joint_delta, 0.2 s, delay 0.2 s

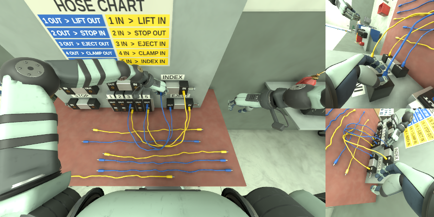R joints 135 86 67 122 67 -15 -111, 425 -322 1125, 23 -14 -96, 51 86 0, 22, tips 12 22 104, 20 56 105, 5 57 106, -8 34 55. L joints 118 20 48 87 13 -22 -107, 572 14 1066, 36 -3 -93, 9 100 0, 19, tips 13 -24 104, 20 -55 105, 6 -56 105, -8 -34 54. Torso joints 822. Base. Head 0 54. Camera 128 -2 1545, 58 0 -81, 0 -100 0

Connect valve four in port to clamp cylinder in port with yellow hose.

R478494481514467544541499t500500500i500500500r500500500 L557577486611516545535503t500502500i500499500m500500500r500500501 B500500500
